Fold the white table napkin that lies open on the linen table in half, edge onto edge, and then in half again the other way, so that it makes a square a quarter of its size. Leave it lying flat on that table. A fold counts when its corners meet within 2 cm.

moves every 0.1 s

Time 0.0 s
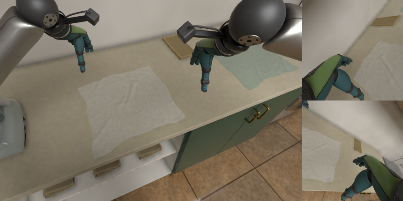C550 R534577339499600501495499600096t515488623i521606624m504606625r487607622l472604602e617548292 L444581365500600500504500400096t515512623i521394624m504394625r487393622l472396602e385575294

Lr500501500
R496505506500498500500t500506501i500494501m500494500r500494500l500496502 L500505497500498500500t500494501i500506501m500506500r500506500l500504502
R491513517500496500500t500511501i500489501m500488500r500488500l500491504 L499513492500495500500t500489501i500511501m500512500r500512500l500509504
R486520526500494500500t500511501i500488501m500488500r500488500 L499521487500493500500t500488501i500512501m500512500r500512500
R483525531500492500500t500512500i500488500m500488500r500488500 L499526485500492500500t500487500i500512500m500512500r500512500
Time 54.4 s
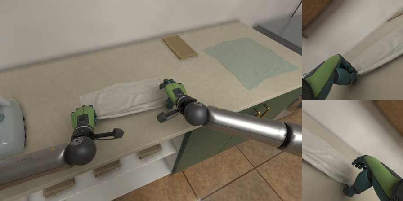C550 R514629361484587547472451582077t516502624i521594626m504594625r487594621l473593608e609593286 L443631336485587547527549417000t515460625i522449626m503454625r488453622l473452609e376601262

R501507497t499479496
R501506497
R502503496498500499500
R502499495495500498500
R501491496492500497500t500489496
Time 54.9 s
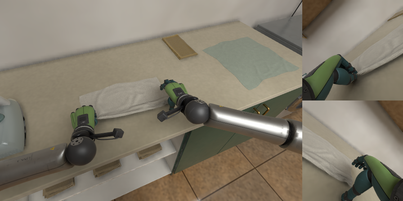C550 R515628359486590541471456585094t515485621i521594626m504594625r487594621l473593608e610591287 L443631336485587547527549417000t515460625i522449626m503454625r488453622l473452609e376601262

R501480496489500496500t500501499
R495477500487499495500t500512503
R486481509486499495500t500514504e481475528
R479487518485500495500t500511503e471478532
R476491521485500495500e465481531
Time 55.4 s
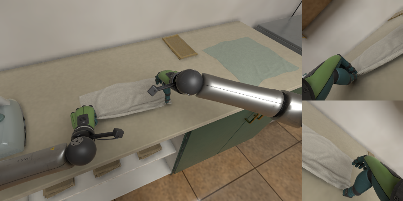C550 R509619363494598517468482593081t515498624i521594626m504594625r487594621l473593608e603580299 L443631336485587547527549417000t515460625i522449626m503454625r488453622l473452609e376601262

R475494523484500495500
R476498525484500494500
R476502528484500494500
R477505529485500495500
R480506528487500496500
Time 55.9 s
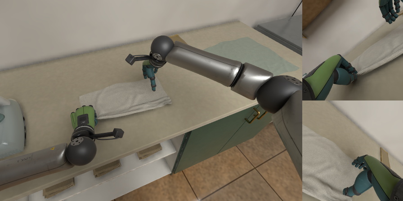C550 R496620376505599486467515593080t515499624i521594626m504594625r487594621l473593608e577572313 L443631336485587547527549417000t515460625i522449626m503454625r488453622l473452609e376601262

R485508523489500496500
R490507516493500497500
R496504507497501499500
hold
hold
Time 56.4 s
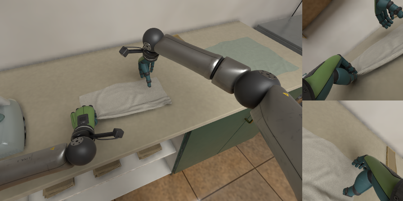C550 R493622382508597477469525592080t515499624i521594626m504594625r487594621l473593608e563571316 L443631336485587547527549417000t515460625i522449626m503454625r488453622l473452609e376601262

hold
R501500501m500513499
Rm500517498
Rm500517497
Rm500512498
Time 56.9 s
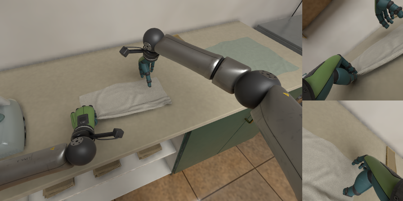C550 R493622382508597477469524592089t515499624i521594626m504612623r487594621l473593608e563571316 L443631336485587547527549417000t515460625i522449626m503454625r488453622l473452609e376601262

Rm500508499
Rm500506500
Rm500506500
Rm500505500
hold
hold
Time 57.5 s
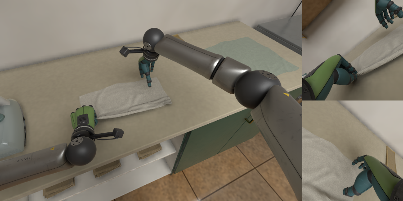C550 R493622382508597477469524592094t515500624i521594626m504623622r487594621l473594607e563571315 L443631336485587547527549417000t515460625i522449626m503454625r488453622l473452609e376601262

R497508495498500499500
R494515492497500499500
R495516495497500499500
R498512499498500499500
R500510500
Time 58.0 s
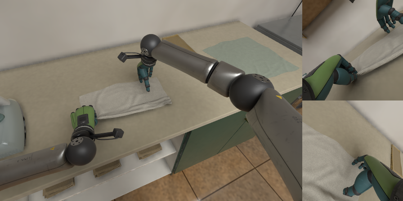C550 R491628379509596473469529591094t515500625i521594626m504623622r487594621l473594607e561573315 L443631336485587547527549417000t515460625i522449626m503454625r488453622l473452609e376601262

R500508500499500500500
R500505500
R500502500
hold
hold
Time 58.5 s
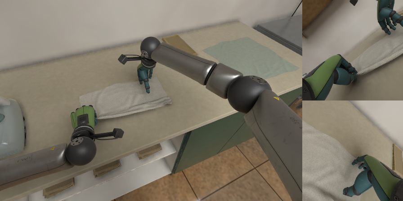C550 R491630380509596473469529591094t515500625i521594626m503623622r487594621l473594607e560574315 L443631336485587547527549417000t515460625i522449626m503454625r488453622l473452609e376601262

R501501499
R502501498
R503501497m501500500
R504501496
R505501496e507497500
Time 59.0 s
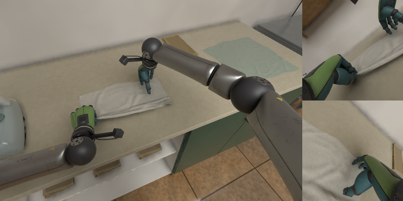C550 R493630378509596473469529591095t515500625i521594626m505625621r487594621l473594607e562575315 L443631336485587547527549417000t515460625i522449626m503454625r488453622l473452609e376601262

R504501496
R503501497
R502501498
hold
hold
hold
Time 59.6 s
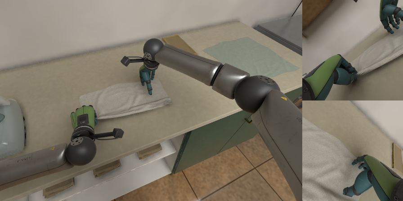C550 R494630377509596473469529591095t515500625i521594626m505625621r487594621l473594607e565574315 L443631336485587547527549417000t515460625i522449626m503454625r488453622l473452609e376601262

R500497499t500505500i500495500m499476504r500494500l500494502 Lt505464480i497521490m502507496r499497500l499497500
R500494499t500510500i500490500m499470504r500488500l500489502 Lt502485492i499504497m501494499r499489501l497487502
R500490500t500511500i500489500r500487500l500487501 L500499499t501512499i499484500m499477501r499478502l499480501
R500488500501499500500t500511500i500489500m500489500r500488500 L500498499t500523500i499478499m500473501r500479500l500478500
R501486498504496501500t500510500i500490500m500490500r500495500l499496498 L500497499t500528501i499478499m501478500r501487499
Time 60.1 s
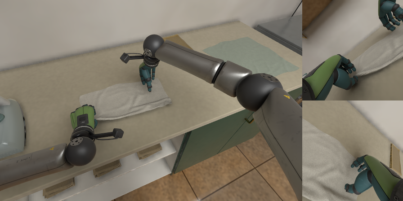C550 R494626377509596474468528590060t515513625i521580626m504594625r487579621l473579610e565572315 L443630335485587547527549417027t515473624i521432626m503430626r487432623l471430610e376601262

R501485495507492503500t500504500i500495500m500488500r500495500l499501499 L501496499499500500500t500515501i500488500r501492498l501491499
R500485491508489504500t500503500i500497500m500488500r500498500l500499500 L501493498496500499500i500496500m501497500r500494499l501495499
R498485487508487504500t500502500m500488500r500498500 L501488497494499498500t500499500
R496486484507485504500t501504499i500496499m500501499 L501481496490499497500
R495489484505485503500t501517497i500491498m500499499 L503478497488501496500l500499500e498487514
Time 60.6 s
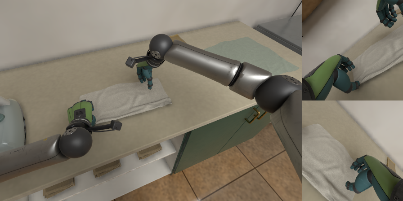C550 R493618371507599490446512583043t515519624i521574625m504581625r488576621l473578609e576572313 L443623333488592536529538412042t515482624i521424625m504424625r487425621l472423609e375599264

R494492488503486503500t500501500i501500500m500496500 L504482506490507498500e495484511
R494494492501486502500t500505499i500498500m500494500 L504489515494513501500
R494495493500486501500t500492501i500505501 L505493520496516502500
R493496494500486501500m500499500 L506493521496517501500
R493496494500486502500t500494501 L506493521496517501500
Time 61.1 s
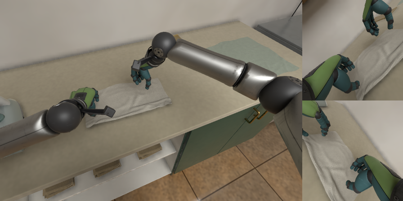C550 R489615367506600494425509566040t515520624i521575625m504576625r488576621l473578609e579572312 L447618342494596528504528404042t515482624i521424625m504424625r487424621l472422609e373591268

R494496494500486502500e500497501 L506493521496518502500
R494496493500486501500 L506493521496518502500
R493496493500486501500 L505494521496517501500
R493496493500485501500 L505494522496517501500
R493496494500486501500 L506495522497517501500
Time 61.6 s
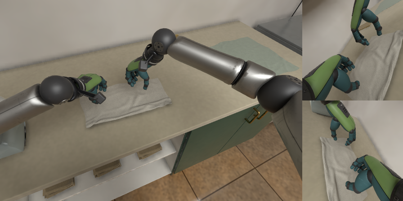C550 R486613363506600496410507543042t515518624i521575625m504576625r488576621l473578609e578572313 L450615353499598521470520407042t515482624i521424625m504424625r487424621l472422609e372585272

R493497493500486502500 L507495522497517501500
R493498493500486502500 L506495522496517502500
R494498494500486501500 L507495523496518502500
R493498493500486501500 L507496523496518502500e510491519
R492497493500486501500 L507496523496517501500e512491521
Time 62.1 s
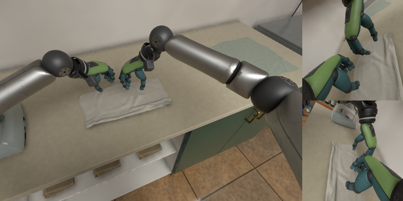C550 R482611359504600498402505517042t515518624i521575625m504576625r488576621l473578609e574573313 L454612365501599513441511420042t515482624i521424625m504424625r487424621l472422609e376581282

R493497493500485501500 L507495523496517501500
R493498493501485502500 L507496523497518502500
R493499493501486502500 L507496523497518502500
R493498493500486501500 L508497523496517502500
R492497493500486501500 L508497523496517502500
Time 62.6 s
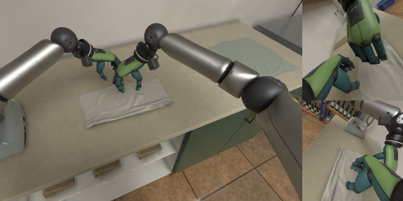C550 R477610355502600499401502489042t515518624i521575625m504576625r488576621l473578609e569574314 L459610378501600505417504444042t515482624i521424625m504424625r487424621l472422609e387578295

R493498493500486501500 L507497523496518502500
R494499493500486501500 L507497522497517502500
R494499494500488501500 L506498519497514502500
R495499495500491501500e493497502 L505499515498511501500
L503499508499506500500
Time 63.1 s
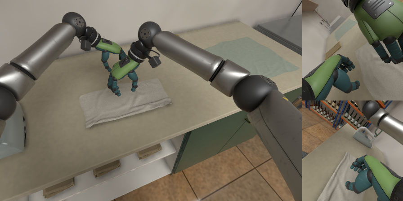C550 R474609352501600500405500468042t515518624i521575625m504576625r488576621l473578609e563574315 L462609388500600500405500467042t515482624i521424625m504424625r487424621l472422609e404574307

R499500500500499500500
hold
hold
L502513499
L505527498
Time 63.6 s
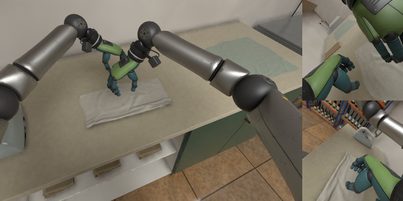C550 R474610352501600500405501468042t515518624i521575625m504576625r488576621l473578609e563573315 L463612388499600499405499468042t515482624i521424625m504424625r487424621l472422609e405575308

L507535498
L506537499
L505535500e505512498
L504530500
L502522500
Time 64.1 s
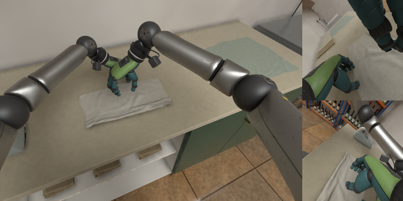C550 R474610352501600500405501468042t515518624i521575625m504576625r488576621l473578609e563573315 L466629387500600499405499468042t515482624i521424625m504424625r487424621l472422609e408582306

L500516500
L499510500
L500505500
L500503500
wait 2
R501500498 L499502499m499499500
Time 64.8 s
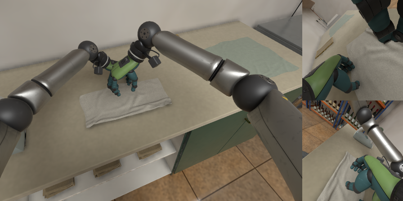C550 R474610352501600500405501468042t515518624i521575625m504576625r488576621l473578609e563573315 L466633388500600500405500468041t515482624i521425625m504425625r487424621l472422609e409584306

R501500496 L500502498
R502501495 L501502496
R502501495 L501502495500501501500
R502500495 L501502495m500500501
R501500496 L501502494
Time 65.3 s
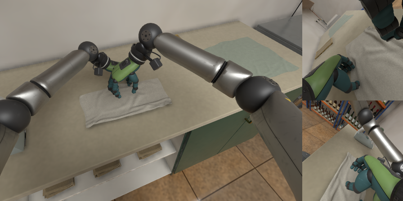C550 R475610350501600500405501468042t515518624i521575625m504576625r488576621l473578609e565574314 L466633386500600500405500468042t515482624i521425625m504424625r487424621l472422609e407585305

R501500497 L501502495
R501500498 L501502496
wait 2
R500500500 Lm501498500
hold
Lt500503500i501497500m501495500r500497500l500497500
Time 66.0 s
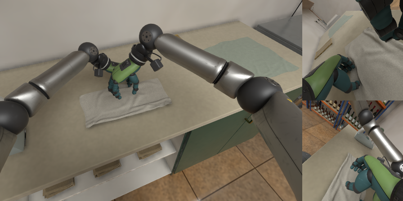C550 R475610349501600500405501468042t515518624i521575625m504576625r488576621l473578609e566575314 L467633385500600500405500468042t515482624i521425625m504424625r487424621l472422609e406585304

R502500498 L500496499t500509500i501490500m500489500r500491500l500492500
R504500495 L501489500t500514500i501482500m500482500r500486500l500487499
R506500492 L509483504500499500500t500516500i500482500m500483500r500484500l500486497
R508500490 L518483508500498500500i499490500m500491500
R509500489 L525489511500498500500i499498500
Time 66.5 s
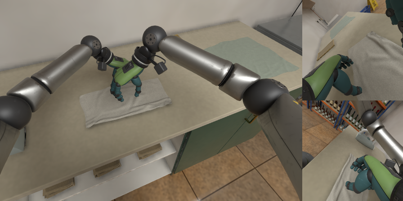C550 R478610346501600500405501468042t515518624i521575625m504576625r488576621l473578609e570576313 L471628386500600500406500467079t515499624i521405625m504405625r487407622l472406607e409583306

R509500489 L529495513500498500500
R509500489 L530499513m500501500
R510500489 L530500512500499500500
R510500489 L530503512500498500500
R509500489 L529505511
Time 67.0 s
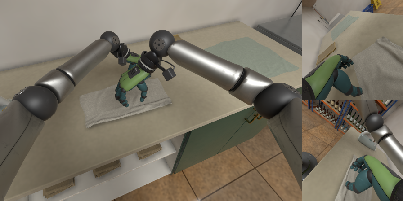C550 R483610340500600500405500468042t515518624i521575625m504576625r488576621l473578609e577577311 L487627393500600499407499464080t515501624i521406625m504406625r487405621l472405606e425580313

R507500492 L522507508
R504500495 L514507505
R502500497 L506504503
hold
hold
hold
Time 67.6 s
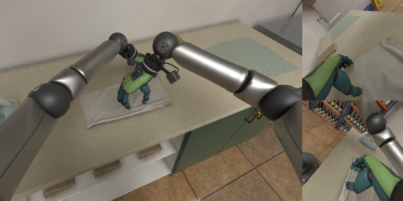C550 R485609337500600500405500468042t515518624i521575625m504576625r488576621l473578609e580578310 L494629395500600500407500464080t515501624i521406625m504406625r487405621l472405606e433580314

L500505501500499501500
L500510501
L500510500
L500508500
L500505501
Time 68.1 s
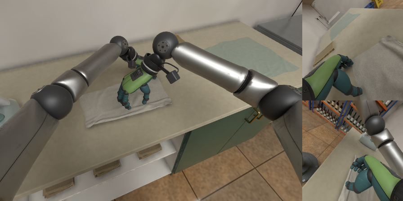C550 R485609337500600500405500468042t515518624i521575625m504576625r488576621l473578609e580578310 L494633396499600500407499463080t515501624i521406625m504406625r487405621l472405606e435581314

L500503500
L499502500m499499500
hold
hold
L499502500500500500500m499499501
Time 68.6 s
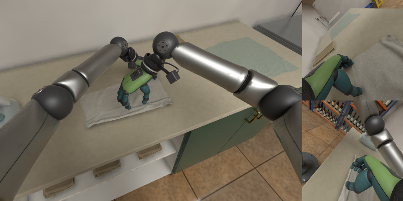C550 R485609337500600500405500468042t515518624i521575625m504576625r488576621l473578609e580578310 L494633396499600500407499463080t515501624i521406625m504406625r487405621l472405606e435581314

L499503500500500499500
L500503499500501499500
L501503498e497499500
L502502496
L503502495499501501500m501498501
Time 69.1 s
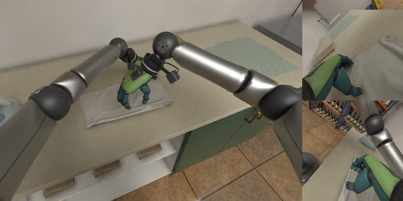C550 R485609337500600500405500468042t515518624i521575625m504576625r488576621l473578609e580578310 L494633395501600501407501464080t515501624i521406625m503406625r487405621l472405606e433581314

L504503495m501498500
L503503496500501500500
L502503496m501498500
L502502497499501501500
L501502498499501501500m501499501
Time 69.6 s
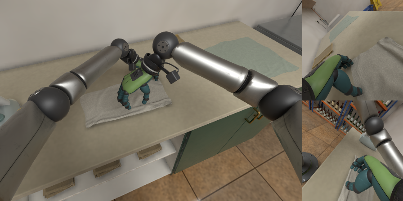C550 R485609337500600500405500468042t515518624i521575625m504576625r488576621l473578609e580578310 L496633393501600501406501465081t515501624i521406626m504405625r487405621l472405606e432582313

hold
hold
Lm501500500
R503502501
R512507503 Lm501501500
R522513508e516503494 Lm501501500
